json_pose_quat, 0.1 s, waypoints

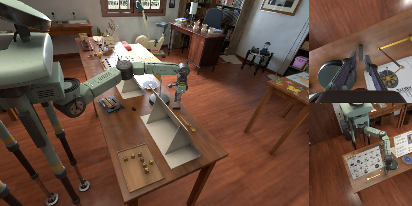R 888 29 74, 0 0 -100, -36 -93 0, 23. Base. Camera 307 -720 746, 37 71 -60, 90 -42 6
{"arm": {"position": [0.888, 0.029, 0.074], "rotation": [0.000, 0.983, -0.182, 0.000], "gripper": 0.023}, "base": [0.000, 0.000, 0.000]}

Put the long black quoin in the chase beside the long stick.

{"arm": {"position": [0.887, 0.028, 0.061], "rotation": [0.000, 0.984, -0.178, 0.001]}}
